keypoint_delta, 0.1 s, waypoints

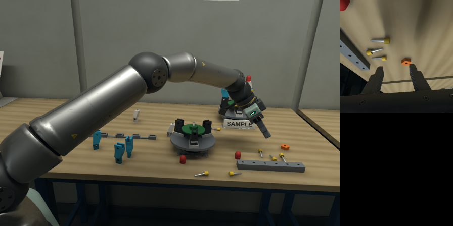R 351 382 815, 59 80 -7, 11 1 99, 49. Base. Camera 465, 1 37 93, 100 -3 0

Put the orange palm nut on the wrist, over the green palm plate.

R542536473543483567487482562
